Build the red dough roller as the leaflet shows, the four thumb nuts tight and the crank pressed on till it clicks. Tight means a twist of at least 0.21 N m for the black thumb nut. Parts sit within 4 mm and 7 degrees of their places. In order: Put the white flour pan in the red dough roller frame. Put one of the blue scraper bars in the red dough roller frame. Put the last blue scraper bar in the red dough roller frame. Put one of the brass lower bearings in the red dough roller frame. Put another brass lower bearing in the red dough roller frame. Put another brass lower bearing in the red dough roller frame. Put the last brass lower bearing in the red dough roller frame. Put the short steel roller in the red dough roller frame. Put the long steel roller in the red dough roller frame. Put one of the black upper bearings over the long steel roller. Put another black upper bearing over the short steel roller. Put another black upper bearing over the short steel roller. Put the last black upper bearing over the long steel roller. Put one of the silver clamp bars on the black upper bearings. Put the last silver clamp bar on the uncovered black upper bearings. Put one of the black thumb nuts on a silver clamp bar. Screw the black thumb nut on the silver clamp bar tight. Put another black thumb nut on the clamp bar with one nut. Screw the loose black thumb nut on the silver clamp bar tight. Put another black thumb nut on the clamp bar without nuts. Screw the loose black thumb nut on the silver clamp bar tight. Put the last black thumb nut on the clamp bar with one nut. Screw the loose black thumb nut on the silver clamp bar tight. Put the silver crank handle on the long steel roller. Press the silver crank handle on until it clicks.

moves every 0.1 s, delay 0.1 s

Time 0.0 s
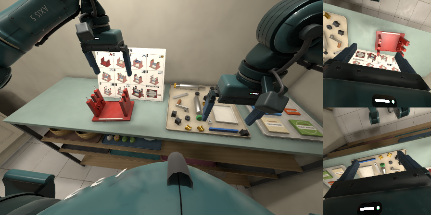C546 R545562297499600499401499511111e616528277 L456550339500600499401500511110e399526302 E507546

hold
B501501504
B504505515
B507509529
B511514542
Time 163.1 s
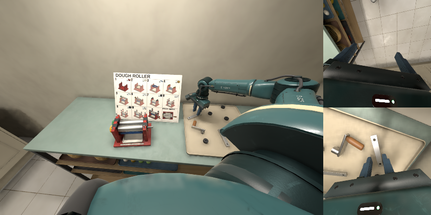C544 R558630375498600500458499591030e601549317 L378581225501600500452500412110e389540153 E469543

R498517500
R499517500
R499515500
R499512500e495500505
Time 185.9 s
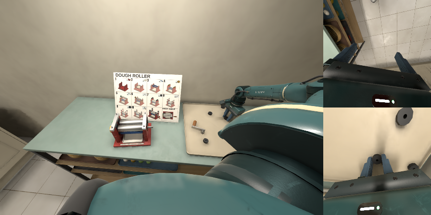C544 R609638369498600501472499596026e611541304 L378581225501600500452500412110e389540153 E469543

R498469498
R485461496500495500500
R469461494500489500500
R453469493499483500500
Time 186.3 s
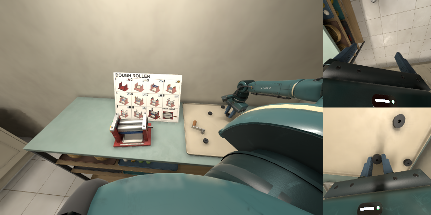C544 R606627368498600501469498595026e614537300 L378581225501600500452500412110e389540153 E469543

R443479492499480500500
R438485491500478500500
R436485492500478500500
R436485492499478500500
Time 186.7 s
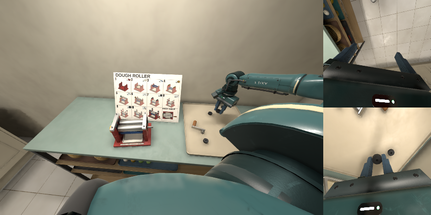C544 R583616365499600501443499582026e615536299 L378581225501600500452500412110e389540153 E469543

R437486491499478500500
R439488491500478501500
R440489491500479501500e480511527
R438488491500478500500e473511531
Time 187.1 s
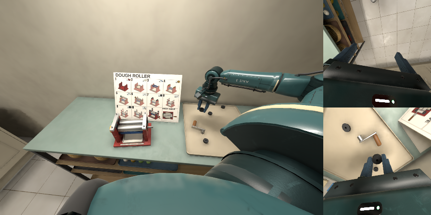C544 R554610361499600500419499559026e609542308 L378581225501600500452500412110e389540153 E469543

R437487493500478500500e467512533
R438488492499478500500e462512533
R439488492499478500500e460507531
R439488493500479501500e455506529
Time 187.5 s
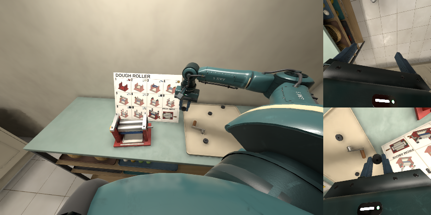C544 R526605357499600499404499528026e595547322 L378581225501600500452500412110e389540153 E469543

R438487494500479501500e450505527
R438487493500478500500
R440487492500478500500
R444492491500480501500
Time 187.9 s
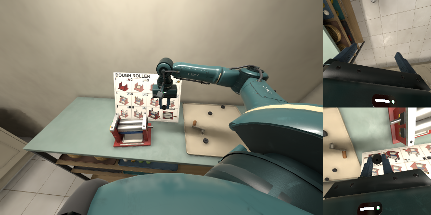C544 R499599353499600498400499496026e573548334 L378581225501600500452500412110e389540153 E469543

R450499491500482501500
R466508494501488500500
R482512497501494500500
R494509499500498501500
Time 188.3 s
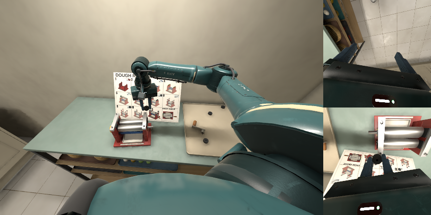C544 R479597350500600498404499471026e553549338 L378581225501600500452500412110e389540153 E469543

hold
hold
hold
R500501500
R500503500
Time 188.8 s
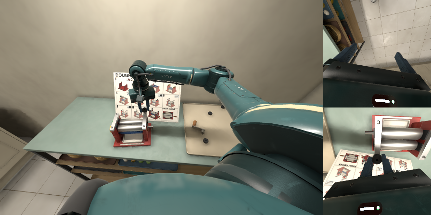C544 R476600349499600498405499468026e552550338 L378581225501600500452500412110e389540153 E469543

R500504500
R499505500
R499505500
R500505500
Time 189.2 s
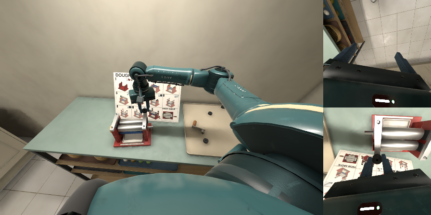C544 R476602349499600498405499468026e552551338 L378581225501600500452500412110e389540153 E469543

R500505500
R500507500
R500500500
hold
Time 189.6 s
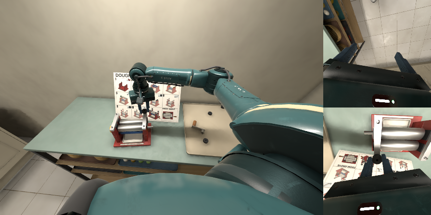C544 R475603350499600499405499468026e552552338 L378581225501600500452500412110e389540153 E469543

hold
hold
hold
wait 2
R501500500501500500500
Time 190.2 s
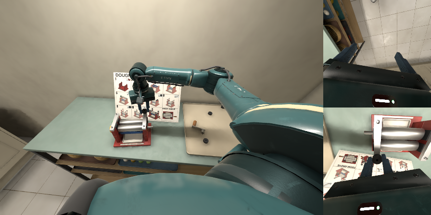C544 R476603349499600498405499468026e552551338 L378581225501600500452500412110e389540153 E469543

R501500501
R500502501501500500500
R500504501
R500505500
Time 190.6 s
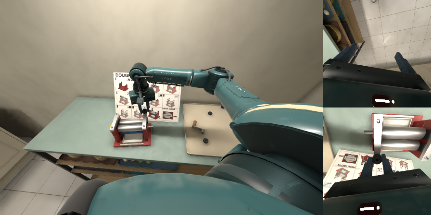C544 R476603350499600500405499468026e552551338 L378581225501600500452500412110e389540153 E469543

R499504500
R499503500
hold
hold
R499503500500522501500
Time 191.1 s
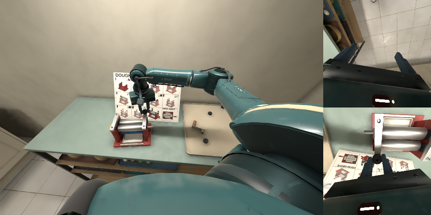C544 R476604350499600500405499468026e552552338 L378581225501600500452500412110e389540153 E469543

R499503500500544501500
R499504500500552501500
R499504500500552501500
R499504500500553501500
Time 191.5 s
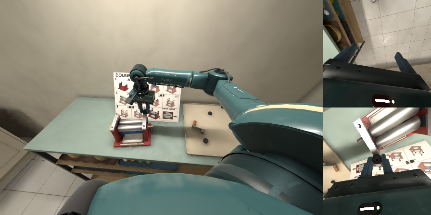C544 R477604351499600500402499519026e552553338 L378581225501600500452500412110e389540153 E469543

R499504500500553501500
R499504500500553502500
R499504500500553502500
R499504500500552501500
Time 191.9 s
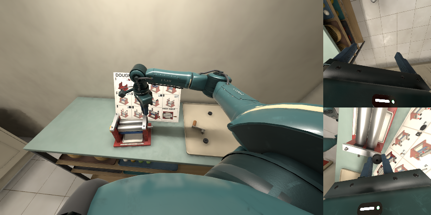C544 R478604351499600501445499584026e552555338 L378581225501600500452500412110e389540153 E469543

R499504500500552501500
R499504500500553501500
R499504500500553501500
R499504500500553501500
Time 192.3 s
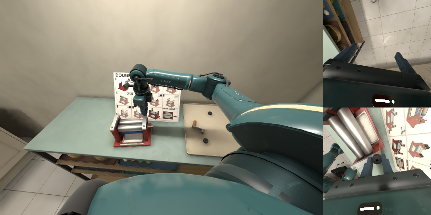C544 R480604350499600502530499595026e551557337 L378581225501600500452500412110e389540153 E469543

R499504500500553501500
R499504500500553501500
R499504499500553501500
R499504499500553501500
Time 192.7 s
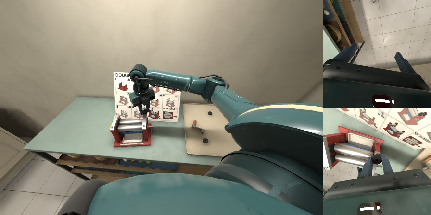C544 R480604349500600502584499554026e551559337 L378581225501600500452500412110e389540153 E469543

R499504499500553501500
R499504499500553501500
R498504499500552501500
R498504499500552502500
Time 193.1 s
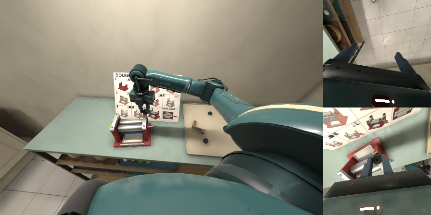C544 R479604347501600502598499478026e551562336 L378581225501600500452500412110e389540153 E469543

R498504499500553502500
R498504499499553502500
R498504500499549502500
R498504500500531501500
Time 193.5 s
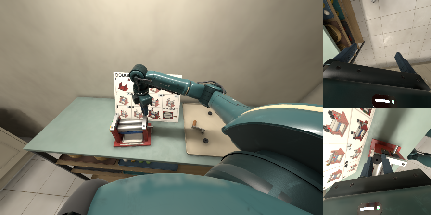C544 R477604347501600501545500411026e550565335 L378581225501600500452500412110e389540153 E469543

hold
R498504499500502501500
hold
hold
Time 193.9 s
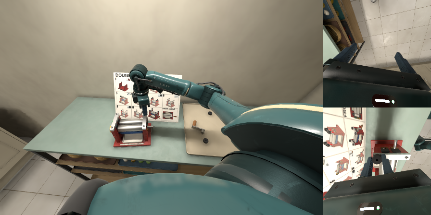C544 R477604347501600501528500404026e549566335 L378581225501600500452500412110e389540153 E469543

R499504500500499501515
R499503500500494501508
R499502500500476500500
R500499500500456500500
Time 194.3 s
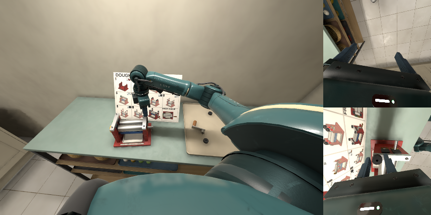C544 R477605347501600500532500405038e550566334 L378581225501600500452500412110e389540153 E469543

R500499500500447500500
R500500500501445500500
R500500500501445500500
R500500500500444500500
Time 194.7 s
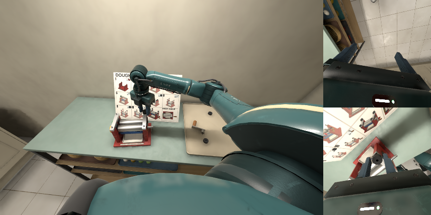C544 R479605347501600502592500461034e551563335 L378581225501600500452500412110e389540153 E469543

R501500500500445499500
R501499500501445499500
R500500500500445500500
R499500500500445500500
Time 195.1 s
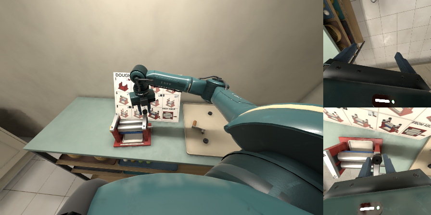C544 R480605348500600502591499542034e551560336 L378581225501600500452500412110e389540153 E469543

R500500501500445500500
R500500500501445499500
R500500500501444499500
R500500500500444500500
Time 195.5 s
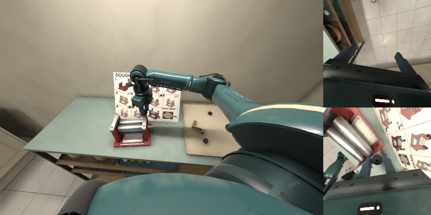C544 R479605350499600503530498596034e552558337 L378581225501600500452500412110e389540153 E469543

R500500500500445500500
R500500500500445500500
R500500500500445499500
R500500500500445499500
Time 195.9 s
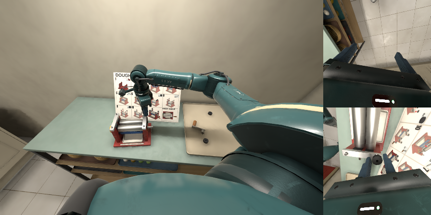C544 R478605351498600501449498586034e552556337 L378581225501600500452500412110e389540153 E469543

R500500500500444499500
R500500500501449500466
R500500500500469500500
R500501500500494500500
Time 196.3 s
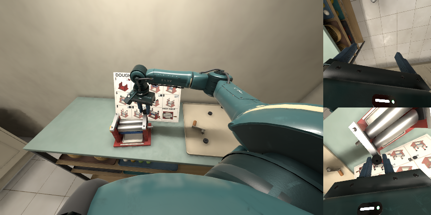C544 R477605350498600500403498526028e552554338 L378581225501600500452500412110e389540153 E469543

R499500501500523500500
R499500501500545500500
R500501501500554501500
R500501501500556501500
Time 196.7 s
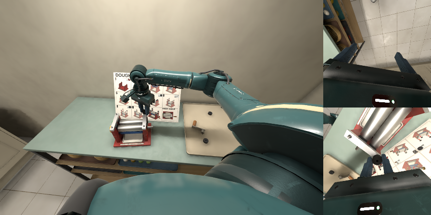C544 R477605351499600500416499554027e552554338 L378581225501600500452500412110e389540153 E469543

R500501501500556501500
R500501501500556501500
R500501500500555501500
R500501500500555501500
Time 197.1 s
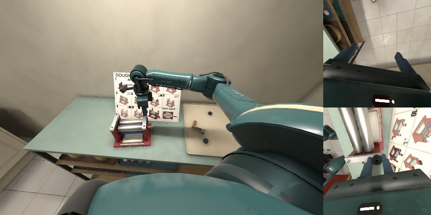C544 R479605350498600502495498600027e552557337 L378581225501600500452500412110e389540153 E469543

R500501500500556501500
R500501500500555500500
R500501500499555501500
R500501500499555501500
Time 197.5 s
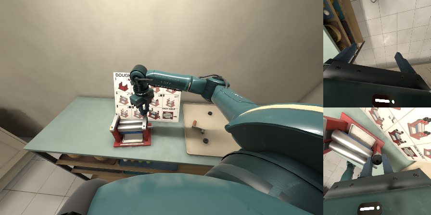C544 R480605349500600503563498577027e551559337 L378581225501600500452500412110e389540153 E469543

R500500500499555501500
R500500499500555501500
R500501499500555501500
R499501499499555501500
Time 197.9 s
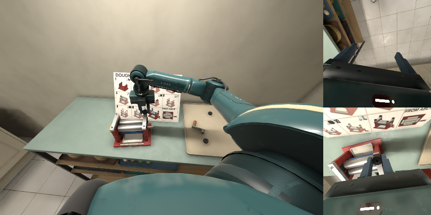C544 R479605348501600502600499494027e551562336 L378581225501600500452500412110e389540153 E469543

R499500499499555501500
R499500499500555501500
R499500499500556501500
R499500499500552502500
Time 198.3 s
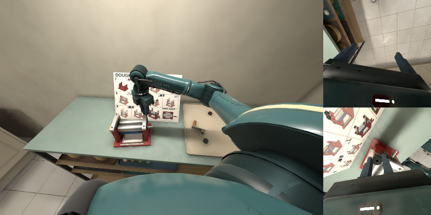C544 R478605347502600501563500422027e550565335 L378581225501600500452500412110e389540153 E469543

R499500500500532501500
R498500500500511501500
hold
hold
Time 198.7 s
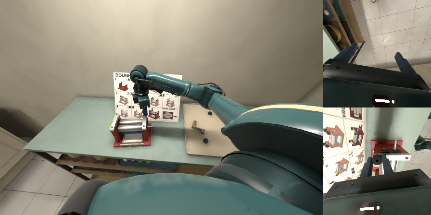C544 R477605347501600500528500404027e550567334 L378581225501600500452500412110e389540153 E469543

R499499500500499501515
R499498500500494501507
R499498499500475500500
R500500499501455499500
R500500500501446500500
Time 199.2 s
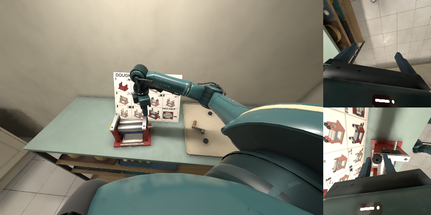C544 R477604347501600500543500410034e550566334 L378581225501600500452500412110e389540153 E469543

R500500501500445500500
R500500501500445499500
R500500500500445499500
R500500500500445500500
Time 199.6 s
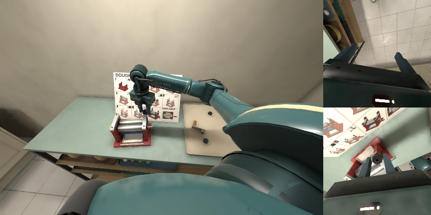C544 R479604347501600502596500471034e551563336 L378581225501600500452500412110e389540153 E469543

R500499500500445500500
R501500500501444500500
R500500500501444500500
R500500500500445499500
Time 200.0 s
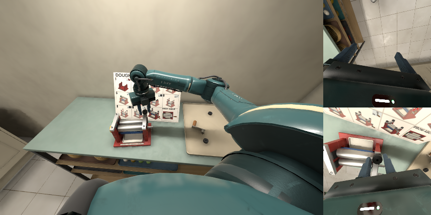C544 R480604348500600502591499542034e552560336 L378581225501600500452500412110e389540153 E469543

R500500500500445499500
R500500500500445500500
R500500500500445500500
R500500500500445499500
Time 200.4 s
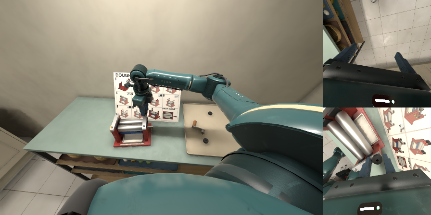C544 R479604350498600502519499598034e552557337 L378581225501600500452500412110e389540153 E469543

R499500501501445500500
R499500500500445500500
R500500500500445499500
R500500500500444499500
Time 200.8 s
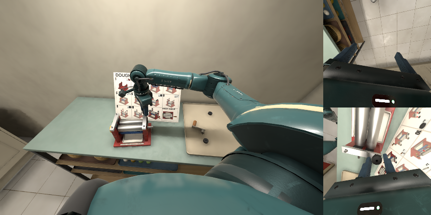C544 R478604351498600501449498586034e552555337 L378581225501600500452500412110e389540153 E469543

R501500500500444500500
R501500500500445500500
R500500500501449500466
R499500500500469500500
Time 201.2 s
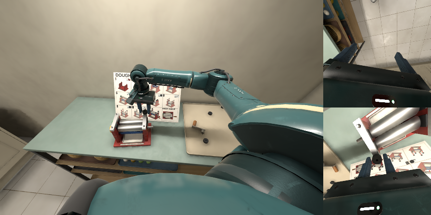C544 R477604351498600500402498519034e552553338 L378581225501600500452500412110e389540153 E469543

R500500500500495500500
R499500500500523500500
R499500500500544500500
R499500500500554501500
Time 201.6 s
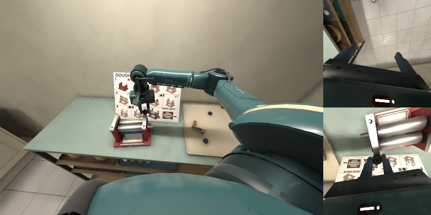C544 R476605350499600500400499496027e552553338 L378581225501600500452500412110e389540153 E469543

R499500500500556501500
R499500500500555501500
R499500500500555501500
R499500500500555501500
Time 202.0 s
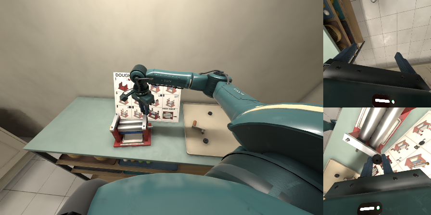C544 R478605351499600501429499571026e552555337 L378581225501600500452500412110e389540153 E469543

R499500500500556501500
R499500500500556501500
R499500500500555502500
R499500500500555502500
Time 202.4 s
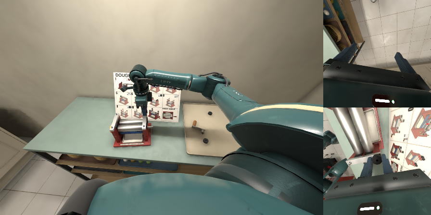C544 R479605350500600502506498600026e551557337 L378581225501600500452500412110e389540153 E469543

R499500500500555501500
R499500499500555501500
R499500499500555501500e501503499
R499500500500555501500
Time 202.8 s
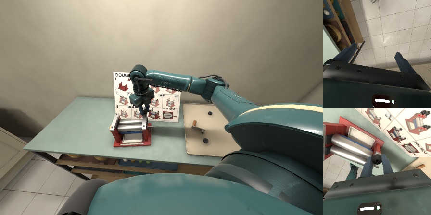C544 R480605349500600502571498571026e551560336 L378581225501600500452500412110e389540153 E469543

R499500500500555502500
R499500500500556502500
R499500500500556502500
R499500500500555502500
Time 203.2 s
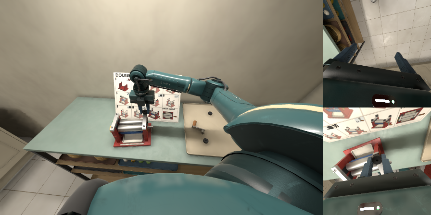C544 R479605347501600502599499484026e551562336 L378581225501600500452500412110e389540153 E469543

R499500500500555501500
R499500500500556501500
R499500500500551501500
R499500500501532501500
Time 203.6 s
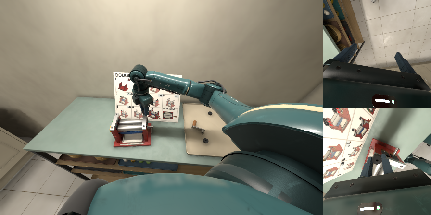C544 R477605347502600500554499416026e550565335 L378581225501600500452500412110e389540153 E469543

hold
hold
hold
R499500500501499501514
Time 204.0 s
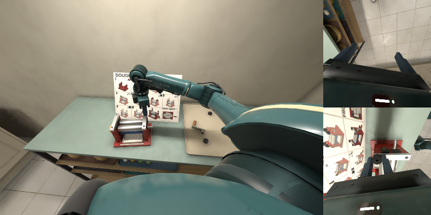C544 R477605347502600500528499404026e549566334 L378581225501600500452500412110e389540153 E469543

R499500500501494501508
R499500500501475501500
R501500501500455500500
R501500501500446499500
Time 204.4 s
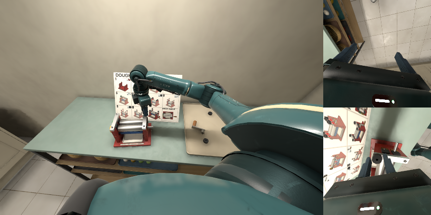C544 R477605347501600501551500414034e550565335 L378581225501600500452500412110e389540153 E469543

R501500500501445499500
R500500500501445500500
R500500500500444500500
R500500500500444499500
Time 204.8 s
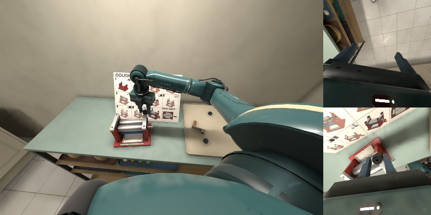C544 R479605347501600502596500470034e551562336 L378581225501600500452500412110e389540153 E469543

R500500500500445499500
R500500500500445500500
R500500500500445500500
R500500500500445500500
